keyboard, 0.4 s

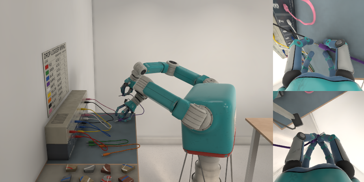R -77 521 1642, -50 85 19, -31 -38 87, 6, tips 0 -14 121, 5 0 118, 0 5 118, -14 0 122. L -93 625 1472, -68 64 -36, 6 54 84, 40, tips 0 26 123, 27 0 123, 0 -27 123, -26 0 123. Base. Camera 650, 0 29 96, 100 -2 0

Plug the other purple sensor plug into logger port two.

R> x6 L> a1 f4
